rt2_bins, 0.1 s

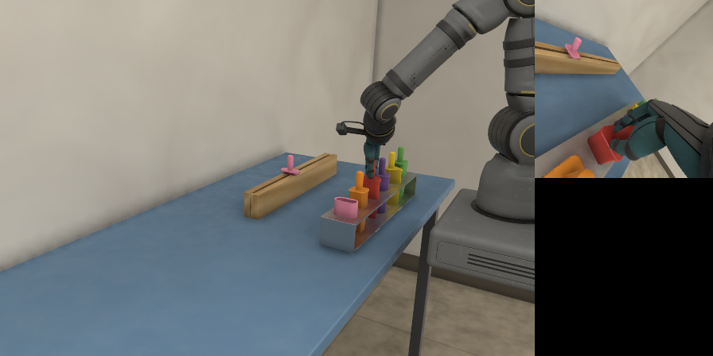R 360 -2 129, 1 -4 -100, 28 -96 4, 9, tips 13 28 104, 20 50 105, 5 51 105. Base. Camera 6 1024 452, 50 -81 -30, -85 -53 1

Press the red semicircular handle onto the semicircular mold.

0 128 128 125 128 128 128 255 128 128 128 128 128 128 128 128 128 128 128 128
